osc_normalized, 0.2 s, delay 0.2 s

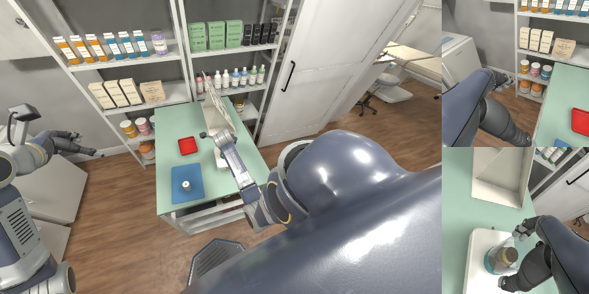R 483 -363 110, 1 1 -100, 61 -80 0, 73, tips 15 3 124, 24 90 126, 6 91 126, -10 40 66, -22 39 59. L 559 114 411, 24 -54 -81, -93 -35 -4, 96, tips 15 12 123, 21 -106 124, 4 -106 125, -13 -107 122, -28 -104 102. Base. Head -36 52. Camera 94 -45 759, 50 -37 -79, -59 -81 0

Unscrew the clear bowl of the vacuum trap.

[0.001, 0.001, -0.001, -0.004, -0.001, -0.646, -0.51, 0.000, 0.000, 0.000, 0.000, 0.000, 0.000, 0.000, 0.000, 0.000, 0.000, 0.000, 0.000, 0.000, 0.000, 0.000, 0.002, 0.001, -0.001, 0.000, 0.000, 0.000, -1.00, 0.000, 0.000, 0.000, 0.000, 0.000, 0.000, 0.000, 0.000, 0.000, 0.000, 0.000, 0.000, 0.000, 0.000, 0.000, 0.000, 0.000, 0.000, 0.000, 0.000]
